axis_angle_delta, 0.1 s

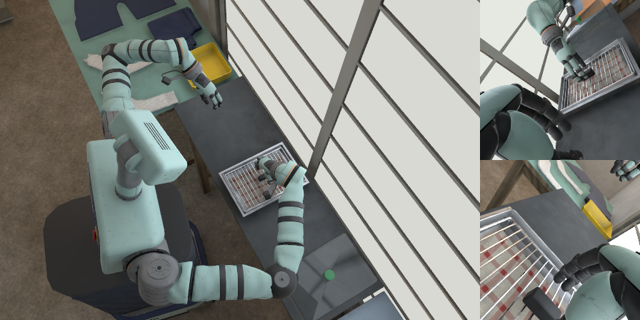R 494 40 59, -2 4 -100, -26 97 4, 48, tips 13 9 104, 17 70 106, 3 70 105. L 384 283 169, 9 -11 -99, -63 76 -15, 22, tips 13 -22 104, 18 -56 105, 3 -57 105. Base. Camera 270 -467 1308, 12 42 -90, 96 -28 -1

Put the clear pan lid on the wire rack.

right position: 0.1 -0.5 1.6; gripper: 4.8; thumb: 0.0 0.1 0.0; index: 0.0 0.0 0.0; middle: 0.0 0.0 0.0
left position: 0.0 0.0 0.0; gripper: 2.2; thumb: 0.0 0.0 0.0; index: 0.0 0.0 0.0; middle: 0.0 0.0 0.0
